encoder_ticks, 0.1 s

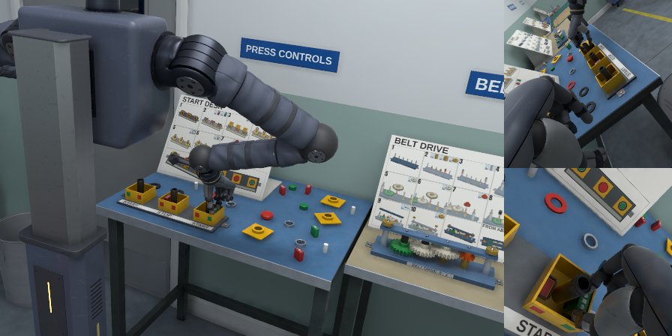R joints 43 52 -108 131 -7 -83 104, 311 -176 49, 0 -3 -100, 100 -7 0, 9, tips 15 31 124, 15 65 125, 7 45 63, -10 42 56, -22 42 51. L joints 31 72 -47 86 128 -81 -102, 398 360 170, -5 -26 -97, 16 95 -26, 19, tips 15 -23 125, 15 -70 125, 6 -43 74, -10 -41 66, -22 -39 59. Torso joints 790. Camera -843 -676 700, 88 30 -38, 36 -93 8
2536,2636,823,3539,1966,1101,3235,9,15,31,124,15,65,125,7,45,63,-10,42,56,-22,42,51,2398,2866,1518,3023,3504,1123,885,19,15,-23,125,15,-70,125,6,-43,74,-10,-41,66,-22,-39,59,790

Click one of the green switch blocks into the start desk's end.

2536,2639,824,3544,1967,1099,3233,0,18,55,114,20,39,115,7,45,62,-11,42,56,-22,42,50,2398,2867,1519,3025,3505,1123,886,19,15,-23,125,15,-70,125,6,-43,74,-10,-40,65,-21,-39,59,789
